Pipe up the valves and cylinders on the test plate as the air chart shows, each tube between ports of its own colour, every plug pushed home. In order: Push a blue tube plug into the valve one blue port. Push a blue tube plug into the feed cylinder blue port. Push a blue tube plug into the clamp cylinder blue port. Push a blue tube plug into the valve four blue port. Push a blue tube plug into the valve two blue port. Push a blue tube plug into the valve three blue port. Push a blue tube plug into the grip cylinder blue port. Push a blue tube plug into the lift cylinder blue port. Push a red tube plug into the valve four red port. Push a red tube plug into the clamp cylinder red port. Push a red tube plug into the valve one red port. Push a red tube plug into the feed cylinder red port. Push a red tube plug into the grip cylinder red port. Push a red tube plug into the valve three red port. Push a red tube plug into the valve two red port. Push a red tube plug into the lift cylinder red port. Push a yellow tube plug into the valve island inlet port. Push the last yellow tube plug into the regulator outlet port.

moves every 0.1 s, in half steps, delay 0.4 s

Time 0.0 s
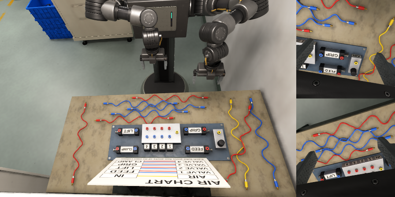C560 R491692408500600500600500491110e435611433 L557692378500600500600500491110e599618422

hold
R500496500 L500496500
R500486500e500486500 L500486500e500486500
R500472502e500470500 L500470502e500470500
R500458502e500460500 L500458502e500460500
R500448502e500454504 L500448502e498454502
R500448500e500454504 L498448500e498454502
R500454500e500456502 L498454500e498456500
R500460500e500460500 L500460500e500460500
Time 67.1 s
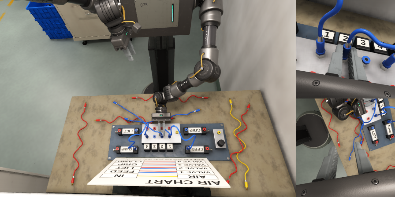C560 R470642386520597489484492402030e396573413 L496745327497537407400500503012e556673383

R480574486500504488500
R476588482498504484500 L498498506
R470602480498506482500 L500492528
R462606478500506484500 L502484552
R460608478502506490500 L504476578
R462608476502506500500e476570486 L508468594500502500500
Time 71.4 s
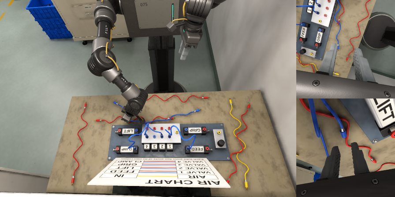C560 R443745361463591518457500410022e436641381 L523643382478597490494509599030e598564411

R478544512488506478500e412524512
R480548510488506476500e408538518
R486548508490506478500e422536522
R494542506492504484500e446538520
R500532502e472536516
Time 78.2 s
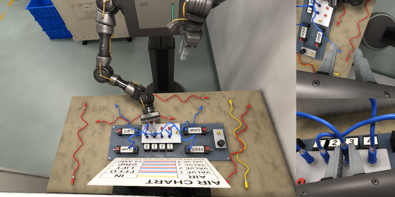C560 R485742327517536408402500482012e414701414 L523643382478597490494509599030e598564411

hold
hold
R500508500
R500500500
R500496500
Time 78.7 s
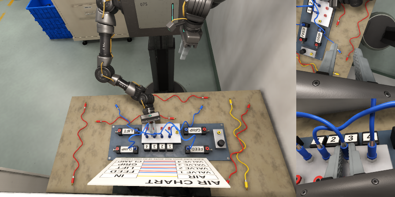C560 R485745327517535408402500482012e416703415 L523643382478597490494509599030e598564410

R500492500
hold
hold
hold
hold
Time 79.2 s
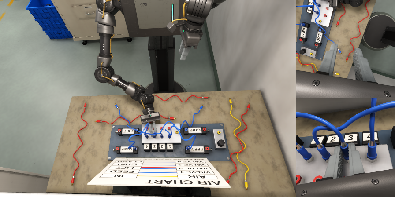C560 R485745327517536408402500482012e415702414 L523643382478597490494509599030e598564411

hold
hold
hold
hold
hold
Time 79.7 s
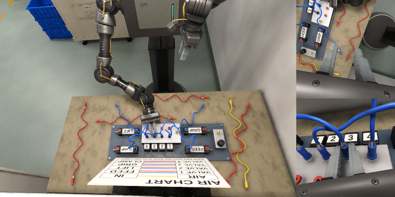C560 R485745327517537409402500482012e415702414 L523643382478597490494509599030e598564411

hold
hold
hold
hold
hold
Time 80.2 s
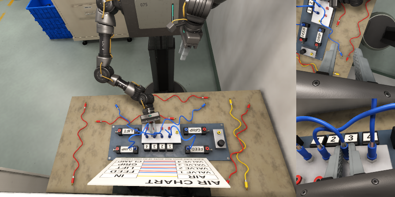C560 R485744327517537409402500482012e415702414 L523643382478597490494509599030e598564411

hold
hold
hold
hold
hold
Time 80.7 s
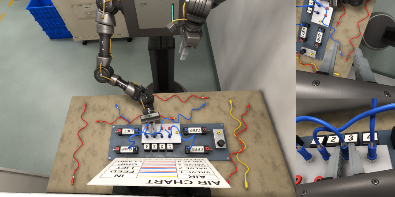C560 R485744327517537409402500482012e415702414 L523643382478597490494509599030e598564411

hold
hold
hold
hold
hold
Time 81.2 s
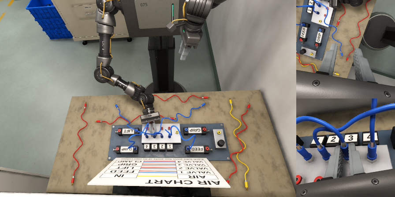C560 R485744327517537409402500482012e415702414 L523643382478597490494509599030e598564411

hold
R500498500 L508518500502498498492
R500502500500500500518 L518540498504494498500
L530562494508490498500e516530476
R500502504 L542580492512486498500e520540470
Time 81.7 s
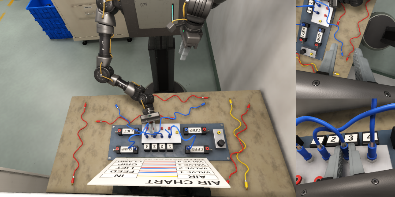C560 R485744327517537409402500482012e415702414 L523643382478597490494509599030e598564411

R496496524 L550594490514482496500e520548464
R490484548 L552604492516478494500e518556460
R486480576 L554606492516476492500
R482476594498498500500 L554604492516476488500
R482458596494492500500 L550604490516476486500
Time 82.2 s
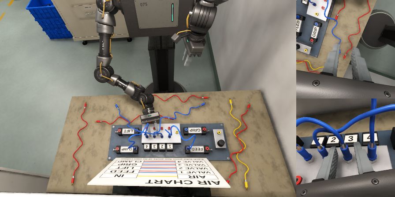C560 R485744327517537409402500482030e415702414 L529655381481598494487503599022e601570405

R484440586490482502500 L542606488516476484500
R488432568482468504500 L538608490516474482500
R492428552474454506500e404444502 L538610494514472478500e474584450
R496428538472448508500e402420490 L534602494512474474500e464582454
R498428532472444510500 L532600494512472470500e456592454
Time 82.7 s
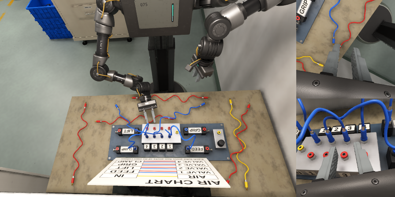C560 R482737347520536409402500479030e405703420 L543683378489599506466490594022e604587394

R502432530474442512500 L530598496510472466500e442590458
R504434532476442516500 L528598502510474464500
R502432534478444520500 L522594504508480466500
R500432536480444522500 L516590504506484472500
R500430534480444524500 L514580504504490484500
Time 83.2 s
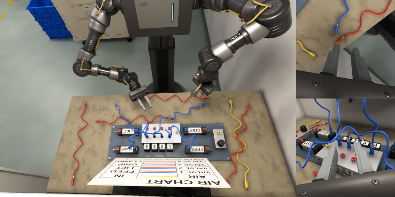C560 R480720360548521415415488449030e383688420 L552709376505598518444488582022e596609381

R498434532482446528500 L514564504500496494500
R496434528482448534500e474376488 L514550502
R494438522484452536500e488376484 L510534502
R492436516484456540500 L504516500
R490434514484458544500 L500504500
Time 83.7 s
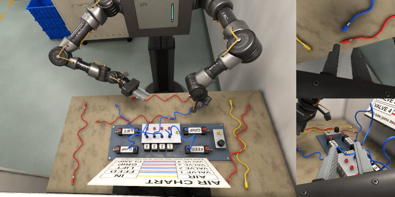C560 R479701369583518448457461419030e366661418 L559736377527591530427500568022e580630374

R488434516486462546500
R486432516486466550500
R486432516488470554500e546358490
R482432514488476558500e558352496
R480430516488482560500e570352506 Le504506500
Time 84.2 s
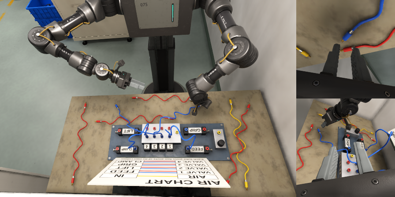C560 R477683374589541480509442419030e363629414 L561744377528591530427500568022e580636374

R482430520490486558500e580358514
R484426520492492556500
R488424520492496552500
R490430520494500544500
R492440520496502536500
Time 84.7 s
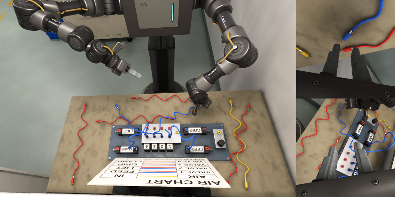C560 R473665378564577493555449434030e375594413 L561744377528591530427501568022e580637374

R492454516498502526500
R494464510498502516500
R496480504
hold
hold
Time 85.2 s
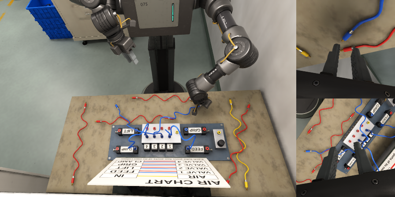C560 R470647384527596489574472439030e396565421 L561744377528591529427500568022e580637374

R500500500500500502500
hold
hold
L504512504500508500500
L506524510500518500500
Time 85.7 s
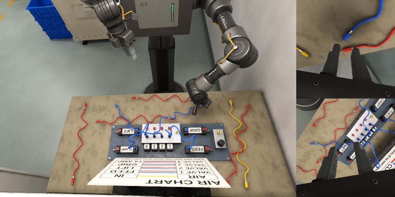C560 R469642385520597488575477439030e400561424 L561744377528591529427501568022e580637374

L510534516500528500500
L514538516500532500500e496532502
L514542516500534500500e498540504
L512542516500532500500e496538504
L508538512500524500500e500540506
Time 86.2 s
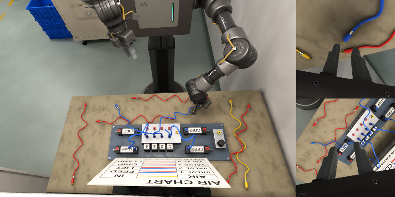C560 R469642385519597488576477439030e400561424 L562747378530591528431500572022e579639374

L506534510500514500500e508542508
L504524504e510532508
L502516502500502500500e502518504
L500508500
L500504500500500500478
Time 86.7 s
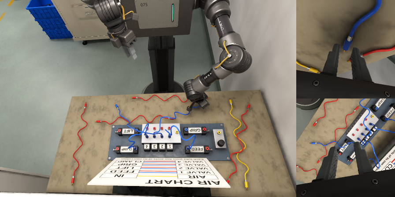C560 R469642385519597488576477439030e400561425 L565757382536591519454500589022e578648375

L500500500
hold
hold
hold
hold
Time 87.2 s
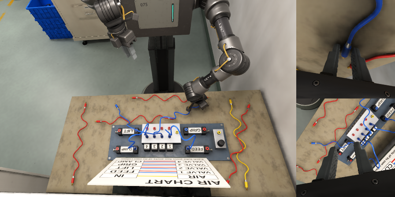C560 R469642385519597488576477439030e400561424 L565762383537591518456500590022e579653376

hold
hold
L500498500
L498488500
L498474498
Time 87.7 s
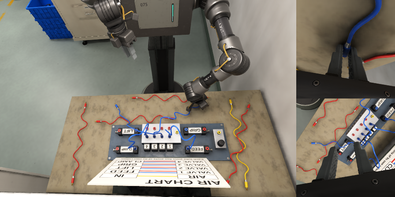C560 R469642385519597488576477439030e400561425 L565761383537591518456500590012e579653376

L500458498
L502448500500500500500
L502450502
L502460504
L502476502
L500492500
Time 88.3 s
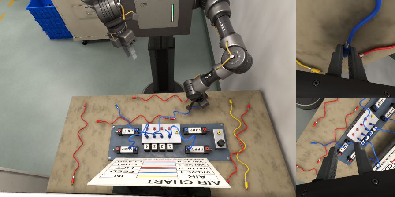C560 R469642385519597488576477439030e400561425 L565755382537591518456500590012e580649376

hold
hold
hold
hold
L498478500500500502500
L496460498500500506500
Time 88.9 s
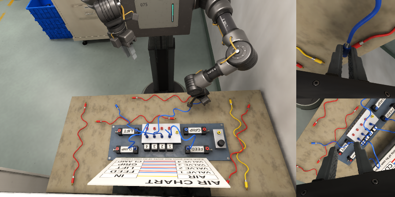C560 R469642385519597488576477439030e400561425 L565748383537591518456500590012e583643375

L492460488498500522500
L488472480496498540500
L484476470492496554500
L478482468488496558500
L470484464482494558500e616502558
Re502496504 L466488464476490556500e606514564
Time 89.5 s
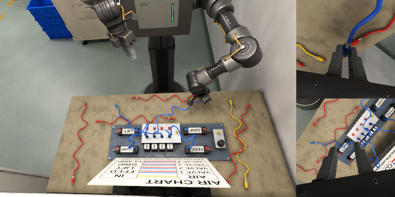C560 R469642385519597488576477439030e400561425 L564742382530594517456498590012e588637376

L462490462472488554500
L462492464470486552500
L464490460466482548500
L464494460462480546500
L466494456460476542500
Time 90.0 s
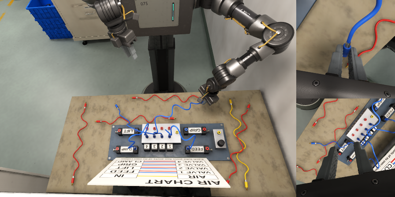C560 R470642385519597488576477439030e400560424 L558737373481598504456488589012e619635389

L468492454460470540500
L470490454460464534500
L472490454462460530500
L472492456466456526500
L472496456470452522500e456594504
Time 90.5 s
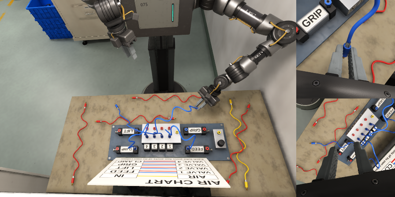C560 R469642385519597488576477439030e400560425 L548735362446578470446495584012e636649406

L470504452478454518500
L468512448486464512500
L470522448492480506500
L472530452
L480530462
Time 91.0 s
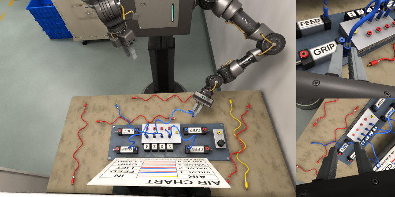C560 R469642385519597488576477439030e400560425 L540732350448548429420501560012e633670412

L488526476
L494514490
L498504498500498500500
L498500502
hold
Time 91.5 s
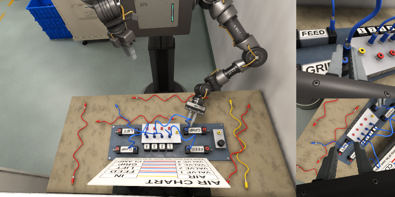C560 R469642385519597488576477439030e400560425 L533738337459540418411500545012e619682407

hold
hold
L494504506
L490506510
L490510506
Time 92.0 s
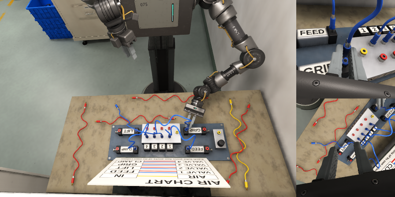C560 R469642385519597488576477439030e400560425 L533740335459540418411500545012e617683407

L494512500
L498514498
L500514498
L500520500
L500524502
L498524502
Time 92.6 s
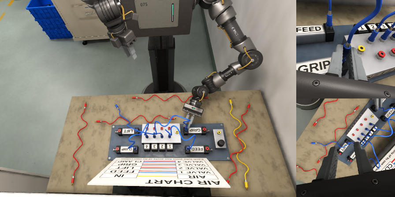C560 R469642385519597488576477439030e400560425 L531742337459540418411500545012e616685407

L498522502
hold
hold
L498506502
L498498502
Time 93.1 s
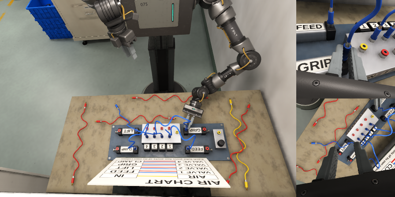C560 R469642385519597488576477439030e400560425 L531744336459538417410500544012e615687408

L498496502
L496494502
hold
hold
R486520500502506500492 L496496502
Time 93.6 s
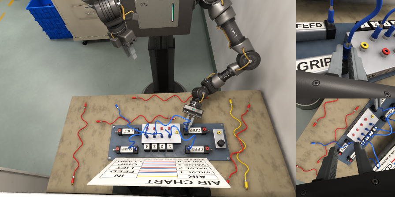C560 R469642385519597488576477439030e400560425 L531745336459539417410501544012e615687407

R474542498506514500500 L496500502500502502518
R462562496510524500500
R456572492512532500500 L498500506
R452580490516540502500e484538468 L510494522
R450584492518544506500 L526486544e532490518
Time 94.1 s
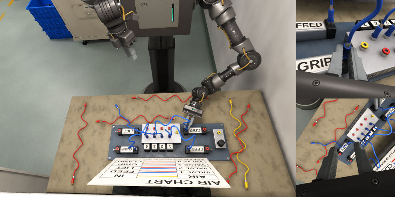C560 R469643385519597488575478437030e400561424 L531745336460540418410501544012e615687407

R454582492518546508500 L536474568
R456580494516548510500 L534458578498504500500
R454582494516550512500 L508436568490518494500
R452586494516550512500e494564454 L476414548482536488500
R454584492514550514500e490566456 L460408530480546486500
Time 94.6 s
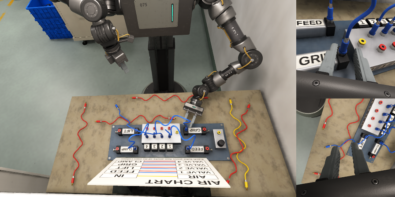C560 R457663383515599496552488415022e395571416 L533744341459540418411500545030e618686409

R452584494514552516500e490572458 L458410522480550482500
R454582496512552516500e490576462 L462412520480552480500
R458578500510550516500 L470418524482552478500
R460578502510550518500 L476416524484554474500
R462580502510550522500e504578468 L480412524486554472500e516384476
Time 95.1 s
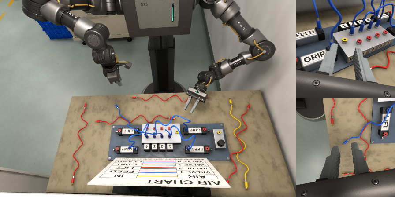C560 R445685381505600506509506401022e394586404 L533726357445536425423511563030e630676414

R470580506508550522500 L484416520488552470500e506384474
R474580510508550524500 L484416518488552468500e496386474
R474580510508548528500 L488416518488550466500
R474580512508546530500 L492418522488550464500
R476580510506540526500 L498424522488546462500e464382476
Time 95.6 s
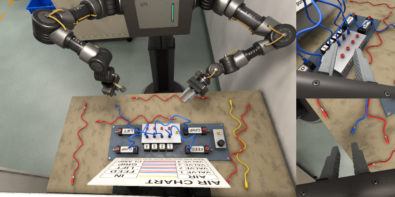C560 R434706381494598518461514409022e393605395 L525703363423540451464536586030e637651408

R476580508506534524500 L500424520488544460500
R478574506504520516500 L500424520488542458500
R480566504 L498424524488540456500
R488552504 L500422530486536454500
R494538506498500500500 L500418534486534450500
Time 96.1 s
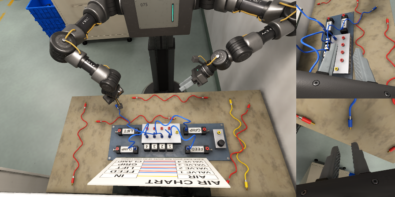C560 R427728384481593531424505436022e401624387 L523682368423560480517549585030e633622402

R498518504 L500418532486526452500e412372516
L498418528486520456500e412378528
L498426524488516462500e422398534
L498436522492510470500
L498450518494506480500
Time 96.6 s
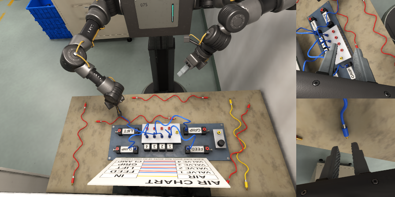C560 R423744385477591534418501443022e405637386 L523662375448585495563542566030e618591400

L498462512496502486500
L500480506
R500500500
hold
hold
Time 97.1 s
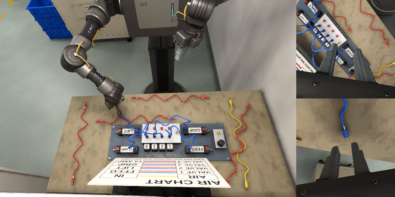C560 R423745385477591534418500443022e405638386 L522644382475596491580526554030e600568408

R496516506 L500498500
R492532512
R488544514500502500500e492544506
R488550514e486550512
R490548514500502500500
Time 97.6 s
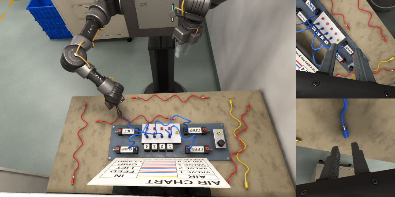C560 R423745385477591534418500443022e404638386 L522642383478597491581523553030e598565409

R492542510
R496532506
R500522504
R500510500
hold
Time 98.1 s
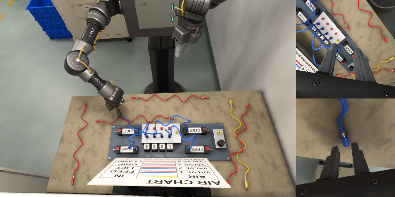C560 R420756388477591535417501444022e403648388 L522642383478597491581523553030e598565409

hold
R500500502500500500478
hold
hold
hold
